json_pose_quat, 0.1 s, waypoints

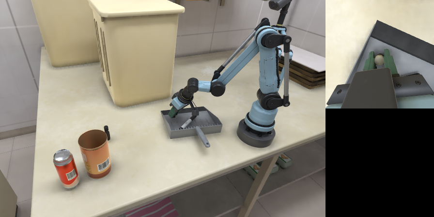R 385 40 38, 39 -16 -91, -38 -93 0, 22. Camera 148 846 664, 28 -76 -58, -93 -37 4
{"arm": {"position": [0.385, 0.040, 0.038], "rotation": [0.041, 0.959, -0.187, 0.211], "gripper": 0.022}}

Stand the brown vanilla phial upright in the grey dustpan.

{"arm": {"position": [0.384, 0.040, 0.037], "rotation": [0.042, 0.958, -0.187, 0.215], "gripper": 0.019}}
